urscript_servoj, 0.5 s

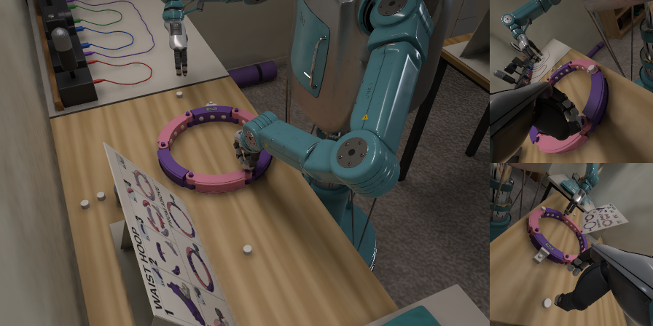R joints 19 44 -11 97 80 -86 -65, 411 -300 126, 0 -1 -100, 17 98 -1, 53, tips 15 13 125, 21 80 125, 4 81 126. L joints 58 53 -95 118 61 -36 -13, 316 118 72, 0 1 -100, -16 99 1, 13, tips 15 -33 123, 21 -59 125, 4 -63 125. Torso joints 355. Base. Camera 555 922 897, -20 -68 -70, -96 27 0
servoj([0.3393, 0.7713, -0.1947, 1.6932, 1.3929, -1.4975, -1.1296]) # right
rq_move(115) # right
set_thumb([0.015, 0.013, 0.125]) # right
set_index([0.021, 0.080, 0.125]) # right
set_middle([0.004, 0.081, 0.126]) # right
servoj([1.0160, 0.9235, -1.6503, 2.0672, 1.0667, -0.6326, -0.2296]) # left
rq_move(222) # left
set_thumb([0.015, -0.033, 0.123]) # left
set_index([0.021, -0.059, 0.125]) # left
set_middle([0.004, -0.063, 0.125]) # left
set_torso([0.355])
set_base([0.000, 0.000, 0.0000])

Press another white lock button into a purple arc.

rq_move(116) # right
servoj([1.0080, 0.9213, -1.6528, 2.0569, 1.0627, -0.6218, -0.2369]) # left
rq_move(255) # left
set_thumb([0.015, -0.044, 0.120]) # left
set_index([0.020, -0.055, 0.123]) # left
set_middle([0.005, -0.056, 0.122]) # left
set_base([0.000, 0.000, 0.0004])
